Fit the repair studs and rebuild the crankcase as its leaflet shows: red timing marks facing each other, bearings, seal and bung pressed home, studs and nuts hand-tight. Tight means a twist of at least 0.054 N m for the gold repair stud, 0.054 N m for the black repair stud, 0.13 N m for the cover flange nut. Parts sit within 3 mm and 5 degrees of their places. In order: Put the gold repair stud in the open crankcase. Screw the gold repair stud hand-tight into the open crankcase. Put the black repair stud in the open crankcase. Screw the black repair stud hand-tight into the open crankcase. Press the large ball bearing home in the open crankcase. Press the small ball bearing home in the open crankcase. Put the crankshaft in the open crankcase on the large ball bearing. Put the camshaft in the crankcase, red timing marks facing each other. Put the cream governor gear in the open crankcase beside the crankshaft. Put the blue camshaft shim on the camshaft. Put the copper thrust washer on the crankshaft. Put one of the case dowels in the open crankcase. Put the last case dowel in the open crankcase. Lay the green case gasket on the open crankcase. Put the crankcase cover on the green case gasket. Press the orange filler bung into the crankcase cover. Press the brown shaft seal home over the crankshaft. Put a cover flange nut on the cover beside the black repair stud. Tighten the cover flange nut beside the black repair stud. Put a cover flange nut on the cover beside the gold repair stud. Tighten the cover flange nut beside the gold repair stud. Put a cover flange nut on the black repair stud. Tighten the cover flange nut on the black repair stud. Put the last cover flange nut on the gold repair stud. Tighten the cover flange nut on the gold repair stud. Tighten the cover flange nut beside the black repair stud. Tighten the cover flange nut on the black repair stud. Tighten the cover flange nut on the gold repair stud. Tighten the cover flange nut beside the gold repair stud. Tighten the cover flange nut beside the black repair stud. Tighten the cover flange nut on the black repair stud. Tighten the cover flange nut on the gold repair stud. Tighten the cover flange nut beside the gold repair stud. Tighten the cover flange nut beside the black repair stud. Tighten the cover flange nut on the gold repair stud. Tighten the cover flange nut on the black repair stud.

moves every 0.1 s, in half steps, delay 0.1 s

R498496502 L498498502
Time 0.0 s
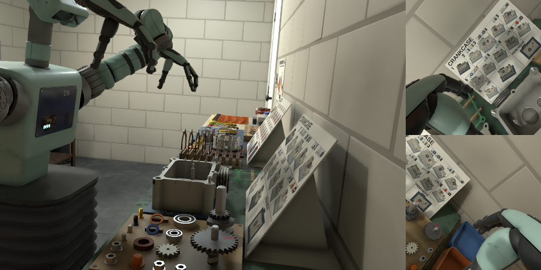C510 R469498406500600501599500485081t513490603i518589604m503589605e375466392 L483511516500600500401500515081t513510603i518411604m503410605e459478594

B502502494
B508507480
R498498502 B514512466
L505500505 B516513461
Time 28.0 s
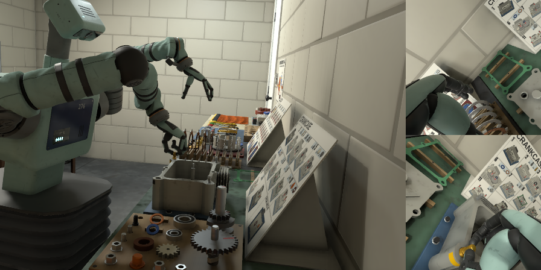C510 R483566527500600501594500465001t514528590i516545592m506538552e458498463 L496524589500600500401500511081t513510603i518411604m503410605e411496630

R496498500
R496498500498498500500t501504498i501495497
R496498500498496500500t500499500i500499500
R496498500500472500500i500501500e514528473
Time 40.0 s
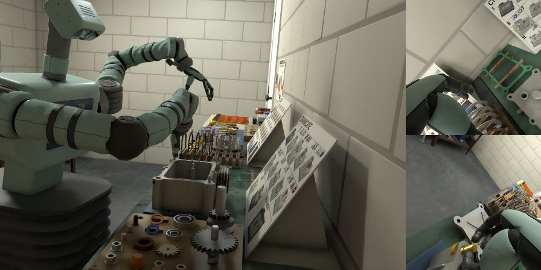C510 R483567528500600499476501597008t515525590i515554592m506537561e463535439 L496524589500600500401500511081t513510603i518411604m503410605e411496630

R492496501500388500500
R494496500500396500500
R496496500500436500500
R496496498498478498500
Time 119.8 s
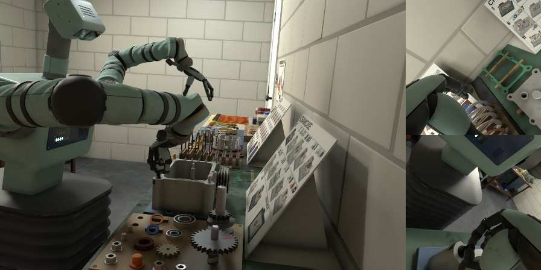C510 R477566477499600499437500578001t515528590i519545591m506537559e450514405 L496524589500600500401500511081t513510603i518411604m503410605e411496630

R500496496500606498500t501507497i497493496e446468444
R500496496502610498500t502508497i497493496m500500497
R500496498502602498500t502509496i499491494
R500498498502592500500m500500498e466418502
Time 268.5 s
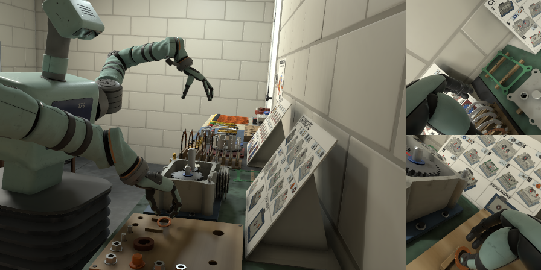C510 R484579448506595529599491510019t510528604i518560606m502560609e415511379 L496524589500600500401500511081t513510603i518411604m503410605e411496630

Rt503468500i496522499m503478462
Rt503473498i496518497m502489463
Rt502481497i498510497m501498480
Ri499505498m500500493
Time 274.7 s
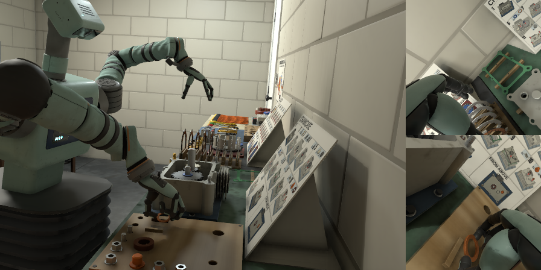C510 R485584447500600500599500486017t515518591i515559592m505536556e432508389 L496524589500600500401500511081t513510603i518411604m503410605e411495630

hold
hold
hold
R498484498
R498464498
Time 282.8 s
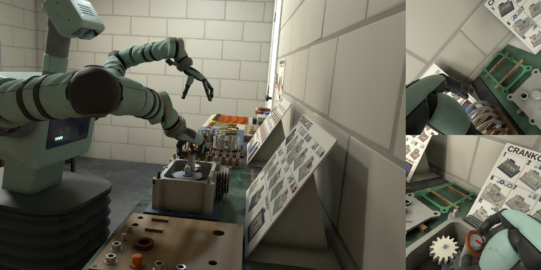C510 R497562507496587550600500507015t514520590i515557591m505537556e454511413 L496524589500600500401500511081t513510603i518411604m503410605e411495630

R498534498m500499504
R498526498m500500502
R498514500i500501500m500500502
R498506500
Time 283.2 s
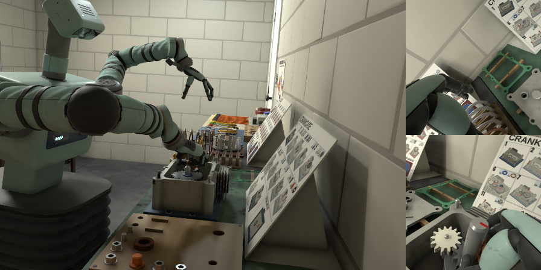C510 R497569507496585553600501507015t514520590i514558591m505536561e454518411 L496524589500600500401500511081t513510603i518411604m503410605e411495630

hold
hold
hold
hold
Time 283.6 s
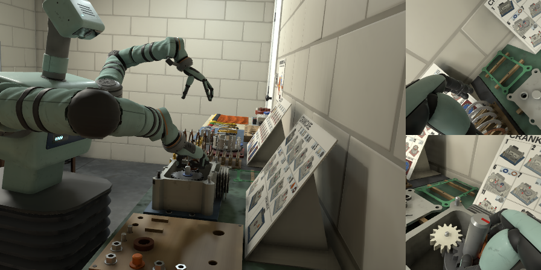C510 R497570507496585553600501507015t514520590i514559591m505536561e454519412 L496524589500600500401500511081t513510603i518411604m503410605e411495630

hold
R496496500m501501501
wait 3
Rt499494500i499505500
Rt499492500i499507500
Rm500500501
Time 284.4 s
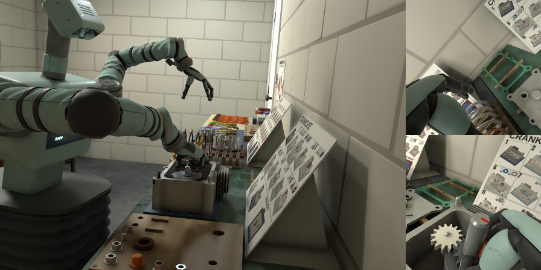C510 R497570507496585553600501507019t514517590i514561591m506537562e454519412 L496524589500600500401500511081t513510603i518411604m503410605e411495630

Rm500499501
hold
Ri500501500m499499501
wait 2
R496492500
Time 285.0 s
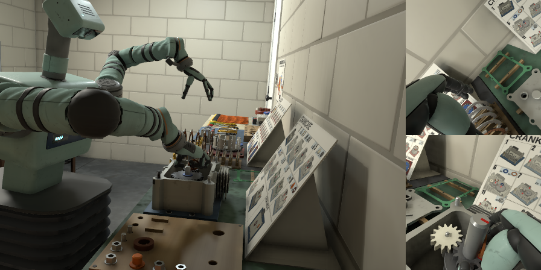C510 R497570507496585553600501507027t513512590i513567591m505536563e454519412 L496524589500600500401500511081t513510603i518411604m503410605e411495630

R496482500
R496466500
R496446500m500501500
R498438498m500501499
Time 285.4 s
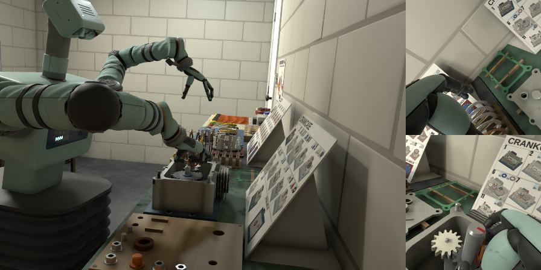C510 R497565507496585553600501507027t513512590i513567591m505536563e454517412 L496524589500600500401500511081t513510603i518411604m503410605e411495630

R498442498
R498454498
R498468496
R498480496
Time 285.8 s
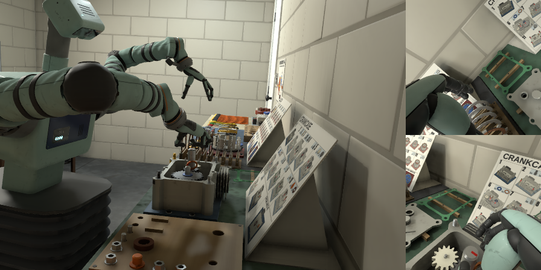C510 R497554507496585553600501507027t513512590i513567591m505537562e453508412 L496524589500600500401500511081t513510603i518411604m503410605e411495630

hold
hold
hold
R498496494490508501500
R499494488480520501500
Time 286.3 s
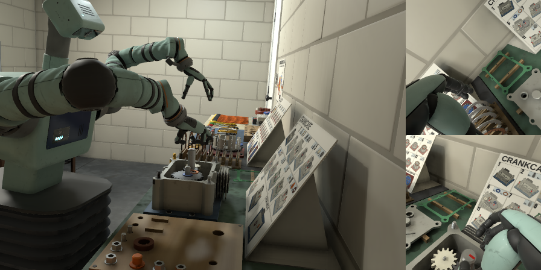C510 R497552507496585553600501507027t513512590i513567591m505537562e452507411 L496524589500600500401500511081t513510603i518411604m503410605e411495630

R499496484470530504500
R499496482460536507500e503426570
R501496480457538509500e500424582
R502498478459538509500e498438586
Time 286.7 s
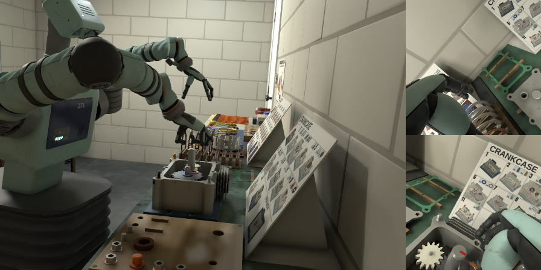C510 R498552503502594534599503486027t513512590i513567591m505537562e453495421 L496524589500600500401500511081t513510603i518411604m503410605e411496630

R500512478460536507500
R501530482464532504500
R499540488476520502500
R498544494490508501500
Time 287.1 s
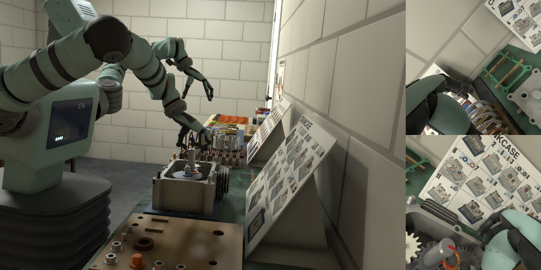C510 R498556498501600505591501459027t513512590i513567591m505537562e453485439 L496524589500600500401500511081t513510603i518411604m503410605e411496630

R496536496
R496524496
R496512498
hold
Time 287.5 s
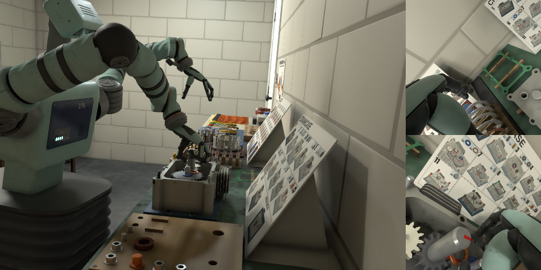C510 R498565497501600501590500456027t513512590i513567591m505537562e455488443 L496524589500600500401500511081t513510603i518411604m503410605e411496630

hold
hold
R498504498
R498512498
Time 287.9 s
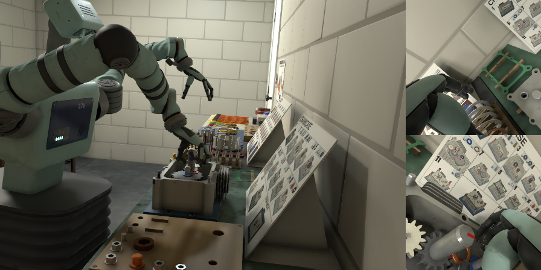C510 R498565497501600501590500456027t513512590i513567591m505537562e455489443 L496524589500600500401500511081t513510603i518411604m503410605e411496630

R496516498
R496516498500502498500
R496512498
R498508498500500500500
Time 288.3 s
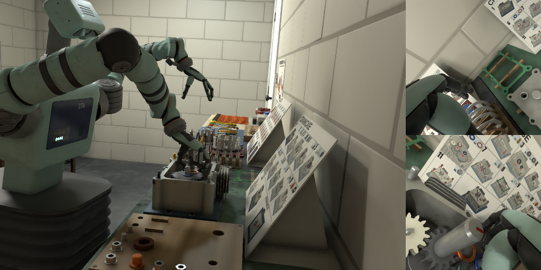C510 R498569497501600501590499456027t513512590i513567591m505537562e456490444 L496524589500600500401500511081t513510603i518411604m503410605e411496630

hold
hold
hold
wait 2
R498500498
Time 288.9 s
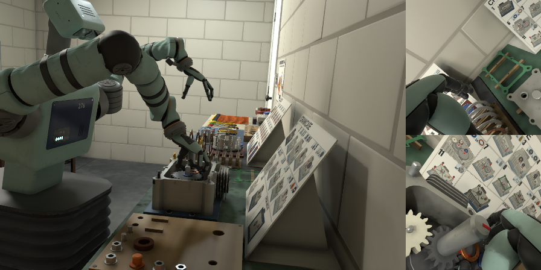C510 R498570497501600500590499456027t513512590i513567591m505537562e457491444 L496524589500600500401500511081t513510603i518411604m503410605e411496630

hold
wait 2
Rt500504500i500495500
hold
R496500498
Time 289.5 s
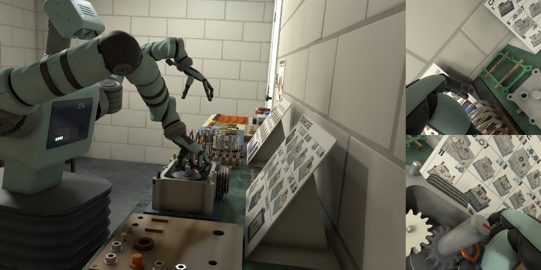C510 R498571497501600500590499455027t513512590i513566591m505537562e457491444 L496524589500600500401500511081t513510603i518411604m503410605e411496630

Rt500503500i500495500
hold
R498498500i500495500
Rt501502500i501496500
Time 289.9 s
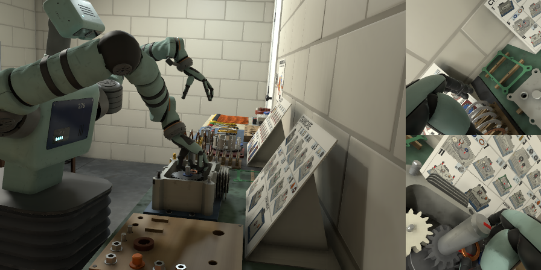C510 R498571497501600500590499456019t513517590i514560591m505537562e457491444 L496524589500600500401500511081t513510603i518411604m503410605e411496630

Rt501502500i501496500
Rt500501500i500499500
R498500498t500503499i500497499m500500498
R498500498m500500497
Rt500504499i501495499
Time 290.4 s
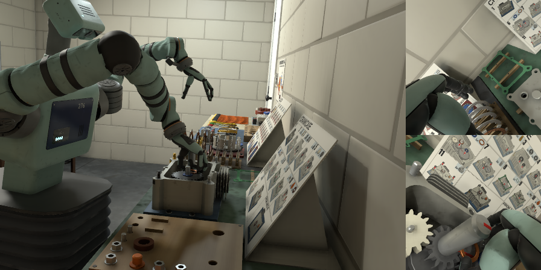C510 R498571497501600500590499456017t514518590i514558591m505537562e457492444 L496524589500600500401500511081t513510603i518411604m503410605e411496630

Rm500500497
R498496498
R498494498
R498490498m500500497
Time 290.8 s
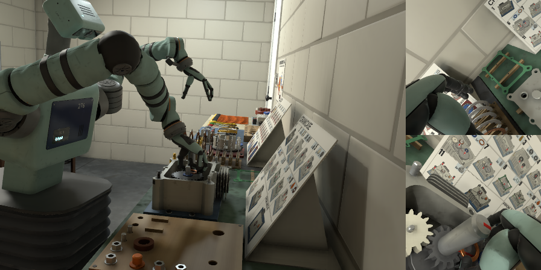C510 R498571497501600500590499456017t514519591i514558592m505537558e457491444 L496524589500600500401500511081t513510603i518411604m503410605e411496630

R496486498
R496488500
hold
R498496498
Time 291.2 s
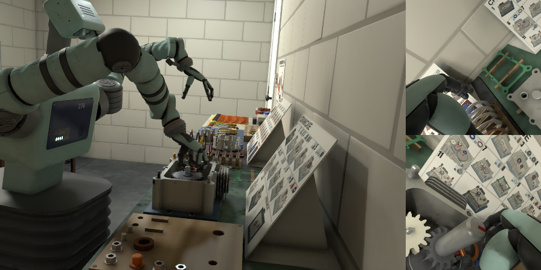C510 R498569497501600500590499455016t514519591i514559592m505537555e456490444 L496524589500600500401500511081t513510603i518411604m503410605e411496630

hold
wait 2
R498488498
R496476498500498498500
R496460500500496496500
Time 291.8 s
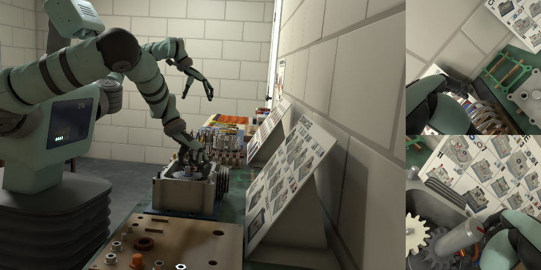C510 R498568497501600500590499455016t514519591i514559592m505537555e456490444 L496524589500600500401500511081t513510603i518411604m503410605e411496630

R498448500500494494500
R496446498500494494500
R496448500500494494500
R495466510502496496500
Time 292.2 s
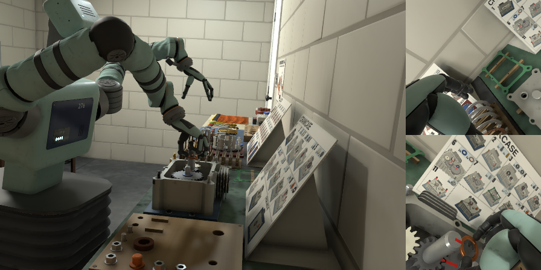C510 R498558497505600500591495459016t514519591i514559592m505537555e453484442 L496524589500600500401500511081t513510603i518411604m503410605e411496630

R494484522
R492494529
R490498527
R493498520
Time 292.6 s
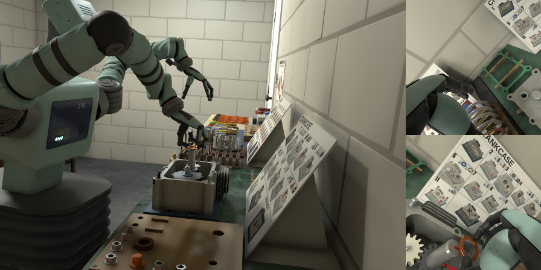C510 R497554502507600501592494461016t514519591i514559592m505537555e452482445 L496524589500600500401500511081t513510603i518411604m503410605e411496630

R495498514
R496498506
hold
hold
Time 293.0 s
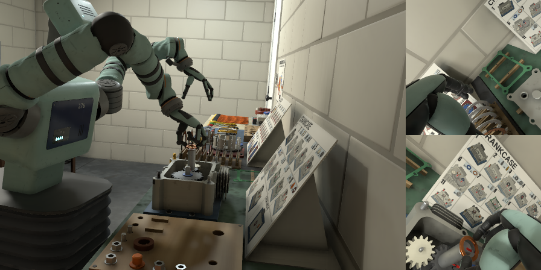C510 R497554505507600501592494461016t514519591i514559592m505537555e452482448 L496524589500600500401500511081t513510603i518411604m503410605e411496630

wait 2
R498498500
R500500500
R500502498
R498502498
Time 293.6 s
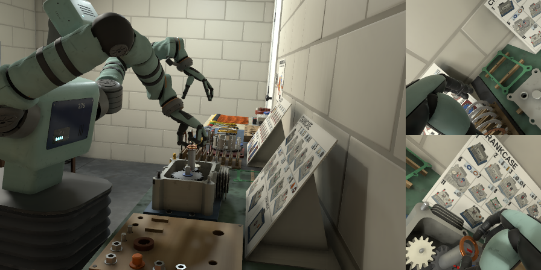C510 R497555506507600501592494461016t514519591i514559592m505537555e452482448 L496524589500600500401500511081t513510603i518411604m503410605e411496630

hold
R498500500
R498504500
R498504498
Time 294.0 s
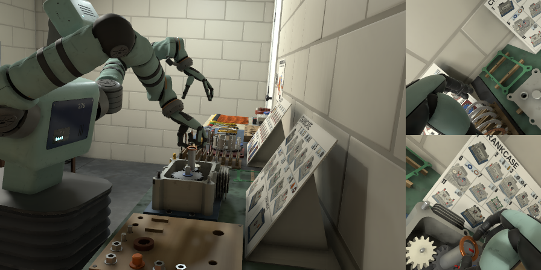C510 R497556506507600501592494461016t514519591i514559592m505537555e452483449 L496524589500600500401500511081t513510603i518411604m503410605e411496630

R498504498
R498506500
R498508500
R496508500
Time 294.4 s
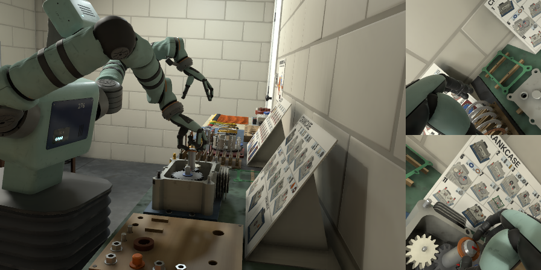C510 R497557506507600501592494461016t514519591i514558592m505537555e453484449 L496524589500600500401500511081t513510603i518411604m503410605e411496630

R496508498
hold
hold
hold
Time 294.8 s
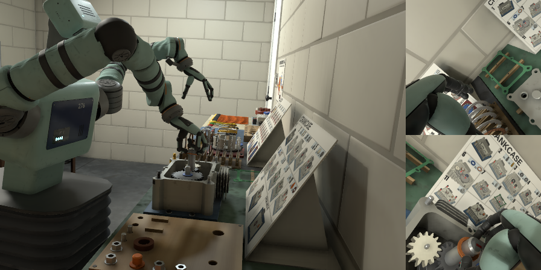C510 R497559506507600501592494461016t514519591i514558592m505537555e454485449 L496524589500600500401500511081t513510603i518411604m503410605e411496630

R498498498510498495500
R498498498519498491500
R496498496527498488500
R496500494533498488500
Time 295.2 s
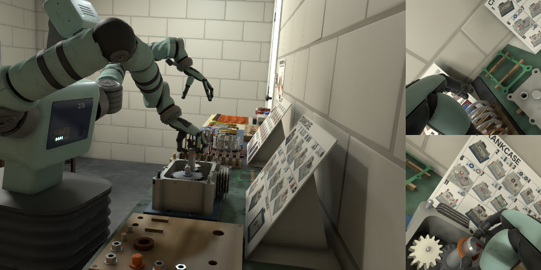C510 R497559506511599511592494461016t514519591i514558592m505537555e454485446 L496524589500600500401500511081t513510603i518411604m503410605e411496630

R498502494535498486500
R498506496533498486500
R498514496527498488500
R498520496520498493500
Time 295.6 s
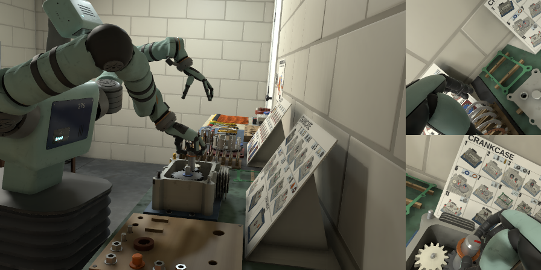C510 R497560506521591535592494461016t514519591i514558592m505537555e455490435 L496524589500600500401500511081t513510603i518411604m503410605e411496630

R498524498512498497500
R498524500504500498500
R498522500
R498520500
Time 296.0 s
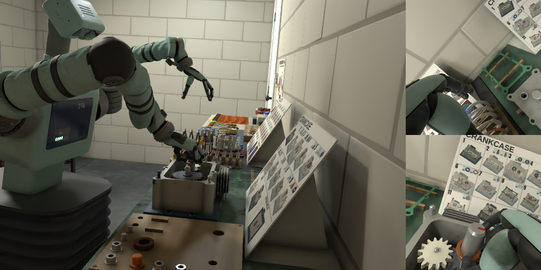C510 R497566506523588542592494461016t513519591i515558592m505537555e457496431 L496524589500600500401500511081t513510603i518411604m503410605e411496630

R498516500
R498512498
R498506498
hold
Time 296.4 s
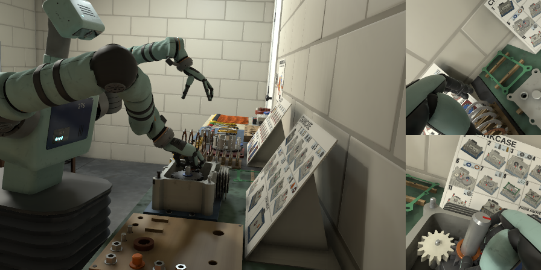C510 R497570506523588542592494461016t514519591i514558592m505537555e458499431 L496524589500600500401500511081t513510603i518411604m503410605e411496630

Rt500502499i501494497m500500499
hold
Rt500501500i500496498
Ri500498500
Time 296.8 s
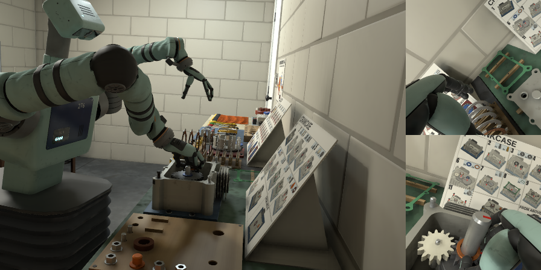C510 R497570506523588542592494461016t514519591i515558592m505537554e458499431 L496524589500600500401500511081t513510603i518411604m503410605e411496630

R498498500t500499500i500501500m500500501
Rt500498500i500502500
Rt500497500i500503500
Rt500497500i500503500
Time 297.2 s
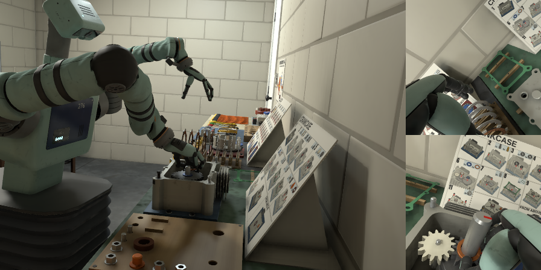C510 R497570506523588542592494461018t514518590i514560592m505537555e458499432 L496524589500600500401500511081t513510603i518411604m503410605e411496630

Rt499494500i499506500m500500501
Rt497493500m500499504
Rt499496500m500500505
Rm500500505
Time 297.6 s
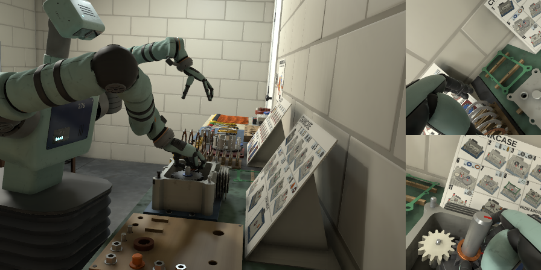C510 R497570506523588542592494461026t512512590i513565592m505536558e458499432 L496524589500600500401500511081t513510603i518411604m503410605e411496630

Rt501501500
R496496498m500500502
R496494498
R498492498
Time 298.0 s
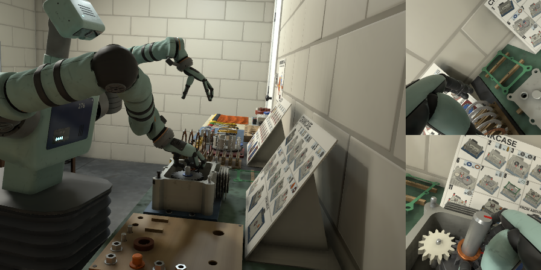C510 R497570506523588542592494461027t513512590i513566592m505537562e458499432 L496524589500600500401500511081t513510603i518411604m503410605e411496630

R498488498
R498474498
R498462498
R498452500
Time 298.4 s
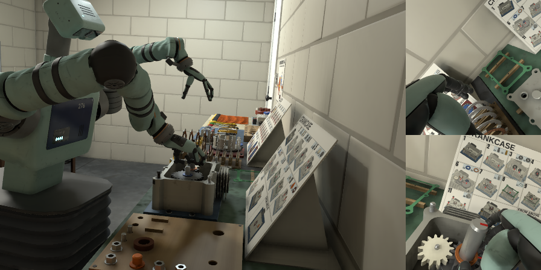C510 R497566506523588542592494461026t513512590i513566592m505537562e457498431 L496524589500600500401500511081t513510603i518411604m503410605e411496630

R498448500
R498450498
R498456498
R498466498
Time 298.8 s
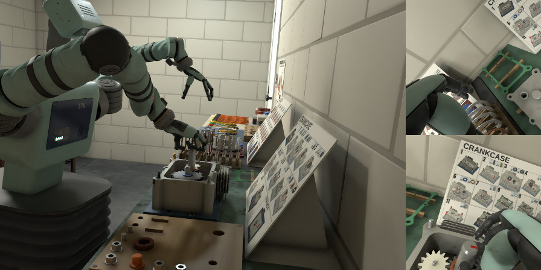C510 R497556506523588542592494461026t513512590i513566592m505537562e454491430 L496524589500600500401500511081t513510603i518411604m503410605e411496630

R498476498
R498486500
hold
hold
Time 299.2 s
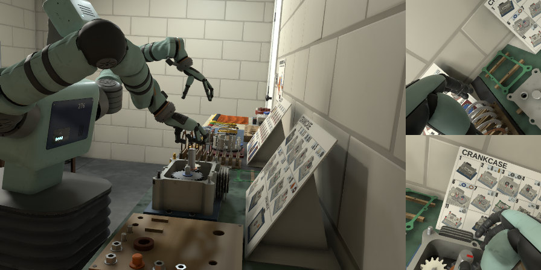C510 R497552506523588542592494461026t513512590i513566592m505537562e453488429 L496524589500600500401500511081t513510603i518411604m503410605e411496630

hold
hold
hold
R496498496
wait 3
Rt501500501i500501501m500500501
Rt501497506i500506507m500501510
Rt503489512i502514512m499509527
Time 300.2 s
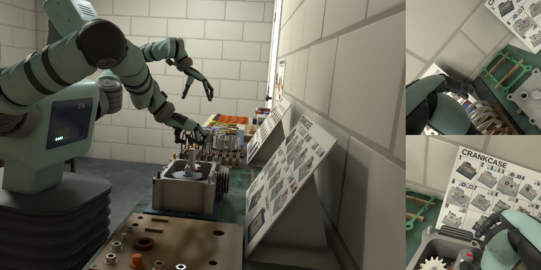C510 R497552506523588542592494461026t513512591i513566592m505537562e452488429 L496524589500600500401500511081t513510603i518411604m503410605e411496630

Rt502481512i503518511m498533540
Rt499481507i504514506m499550533
Rm500539517
Ri502504499m500524502
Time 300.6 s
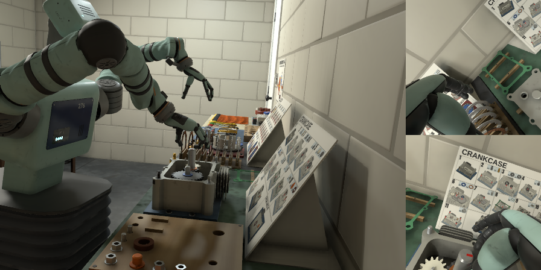C510 R497552506523588542592494461066t515496604i516586605m503563602e452488429 L496524589500600500401500511081t513510603i518411604m503410605e411496630

Rt499498499m500511499
hold
hold
Rt500499500
